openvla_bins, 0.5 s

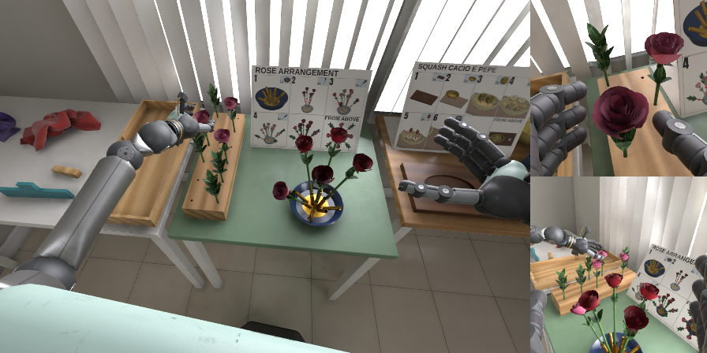R 288 -31 437, -73 -50 47, 67 -67 32, 126, tips 0 -75 145, 23 74 147, 0 74 147, -23 74 147. L -211 -189 810, 24 -41 88, 93 37 -8, 59, tips 0 40 145, 23 -36 147, 0 -37 147, -23 -36 147. Base. Camera 739, 0 -60 -80

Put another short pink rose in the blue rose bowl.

128 128 128 128 128 128 255 128 128 128 128 128 128 128 128 128 128 128 128 129 127 131 128 128 128 63 128 123 128 128 135 128 128 135 128 128 134 128 128 128 128
